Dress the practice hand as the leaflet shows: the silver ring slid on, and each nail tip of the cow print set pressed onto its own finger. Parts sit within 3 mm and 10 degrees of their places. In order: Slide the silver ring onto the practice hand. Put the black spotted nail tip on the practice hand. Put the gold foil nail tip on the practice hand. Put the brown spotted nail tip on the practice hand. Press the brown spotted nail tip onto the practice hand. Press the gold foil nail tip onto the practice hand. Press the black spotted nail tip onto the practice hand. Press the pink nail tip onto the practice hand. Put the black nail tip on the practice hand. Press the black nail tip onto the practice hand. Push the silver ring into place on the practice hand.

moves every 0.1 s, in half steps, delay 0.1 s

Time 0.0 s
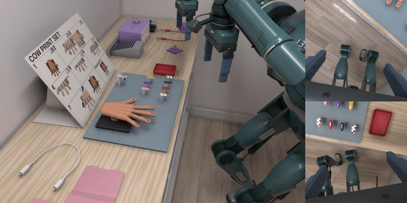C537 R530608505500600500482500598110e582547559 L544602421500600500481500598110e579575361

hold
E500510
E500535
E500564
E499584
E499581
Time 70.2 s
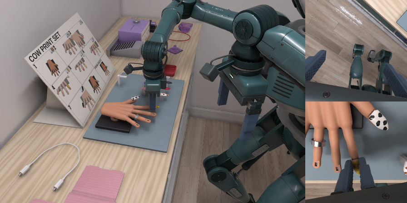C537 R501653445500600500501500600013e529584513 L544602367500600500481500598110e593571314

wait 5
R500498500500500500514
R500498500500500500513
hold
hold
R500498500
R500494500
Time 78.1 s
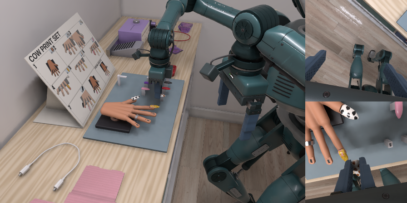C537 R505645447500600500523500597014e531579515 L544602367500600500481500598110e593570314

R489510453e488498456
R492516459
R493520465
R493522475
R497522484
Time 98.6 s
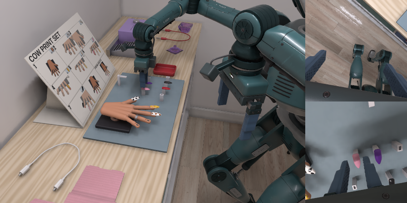C537 R493653480500600500523500597027e540587537 L544602367500600500481500598110e593570314

hold
hold
R500504498500500500495
R500510498
R498516500
R498518500
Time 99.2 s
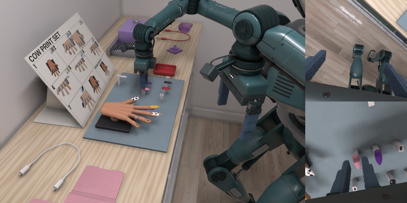C537 R493655480500600500523501597022e540588537 L544602367500600500481500598110e593570314

R500516500
R500512500
hold
R500502500
hold
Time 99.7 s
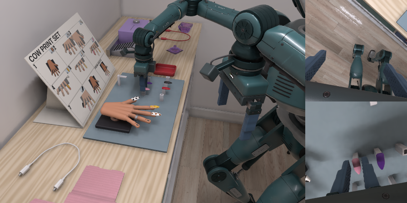C537 R492658480500600500523500597022e540589537 L544602367500600500481500598110e593570314

hold
R500500500500498500495
hold
R500502500500500500495
hold
R500500500500500500496
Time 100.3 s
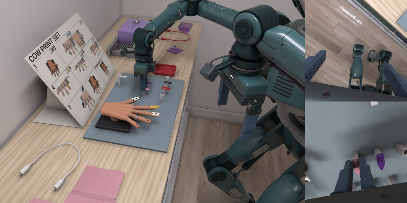C537 R492658480500600500523501597013e540589537 L545602367500600500481500598110e593570314

hold
R500500500500500500496
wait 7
R500498500
R500494500
R500492500
R500490500
R500490500
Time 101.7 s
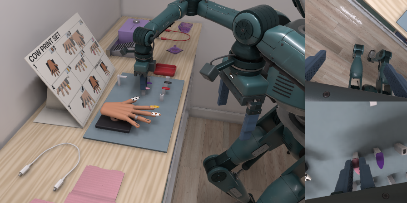C537 R493656480500600500523500597013e540589537 L544602367500600500481500598110e593570314

R500488498
R499482496500502500500
R499476492
R501474486500504500500
R502476479e493482485
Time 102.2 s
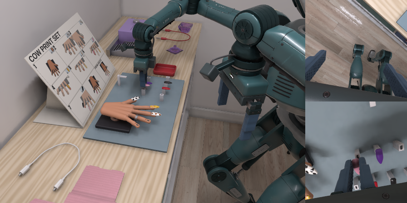C537 R492651479500600499525501597013e539587536 L544602367500600500481500598110e593570314

R503478473500504500500
R504478467500504500500
R505482460500506500500
R504484457500506500500
R505486452500506500500
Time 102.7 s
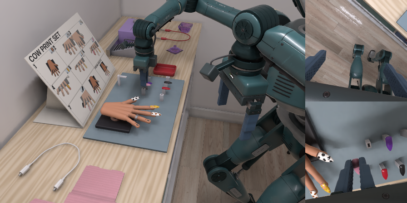C537 R493646469500600500529500596013e536583530 L544602367500600500481500598110e593570314

R505488450500506500500
R506490448500506500500
R506494448500506500500
R506496448500506500500e486488460
R506496446498506500500
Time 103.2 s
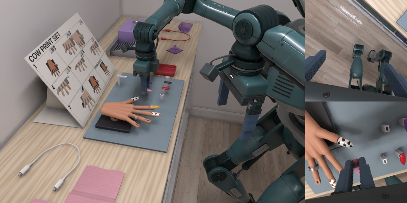C537 R495644455500600500534500594013e532581520 L544602367500600500481500598110e593570314

R506496446498506500500
R506500446500506500500
R506502448500504500500
R506504448500504500500
R505506450500506500500
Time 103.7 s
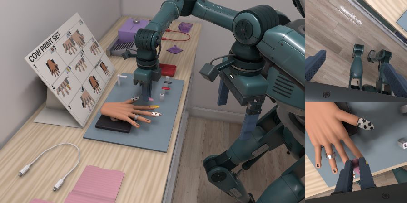C537 R497643441500600500539500592013e528580508 L544602367500600500481500598110e593570314

R505508452500506500500
R506510456498506500500
R505512460
R502514465500504500500
R502518469500504500500
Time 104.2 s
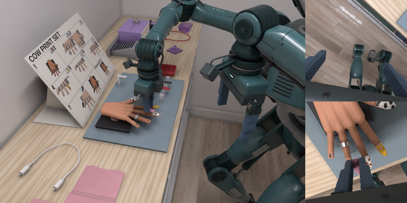C537 R498646429500600500544500590013e526582498 L544602367500600500481500598110e593570314

R502520477500504500500
R501520486
R501514494
Re502494498
hold
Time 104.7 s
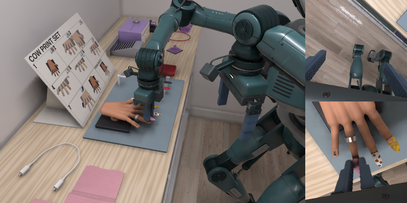C537 R498650426500600500545500589013e526583495 L544602367500600500481500598110e593570314

hold
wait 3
R498502500
R498504500500502500500
R500504500
R500504500
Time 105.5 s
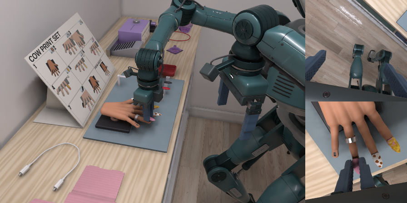C537 R498651426500600500546500589013e526583494 L544602367500600500481500598110e593570314

R500504500
R500506500
hold
R500504500
R500506500
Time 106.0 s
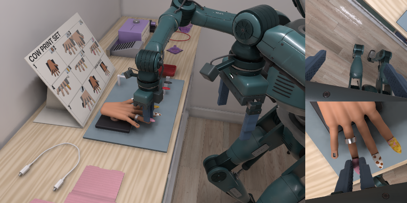C537 R498652426500600500546500589013e526584494 L545602367500600500481500598110e593570314

R500506500
R500506500
R500508500
hold
R500500500
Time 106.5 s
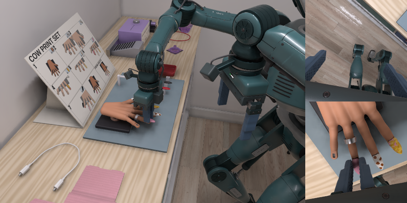C537 R498652426500600500546500589013e525584494 L545602367500600500481500598110e593570314

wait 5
R500500500
R500502500
hold
R500504500
R500506500
R500508500
hold
R500508500
R500508500
hold
hold
hold
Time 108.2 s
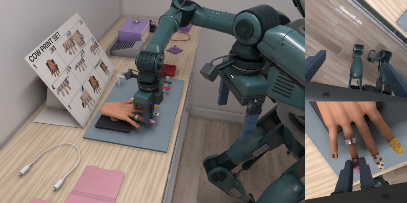C537 R498653426500600500546500589013e525584494 L545602367500600500481500598110e593570314

hold
hold
hold
hold
R500502500
hold
R500500500
R500498500
hold
R500496500
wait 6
R500500500
hold
hold
hold
R500500500500500500515
R500500500500500500511
hold
